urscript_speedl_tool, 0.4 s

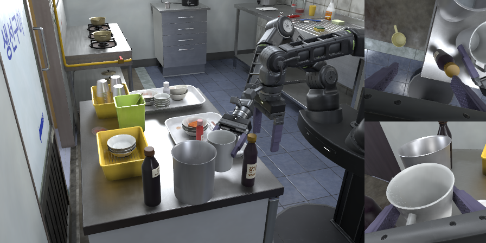R 130 662 1060, -53 43 -74, -81 0 58, 96. L 260 559 956, 0 100 0, -27 0 96, 110. Camera 777, -1 46 89, 100 1 0

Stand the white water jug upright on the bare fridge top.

speedl(in_tool([-0.039, 0.000, 0.025, 0.03, 0.00, -0.01]), a=5) # right
rq_move(51) # right
speedl(in_tool([0.000, 0.000, 0.000, 0.00, 0.00, 0.00]), a=5) # left
rq_move(0) # left
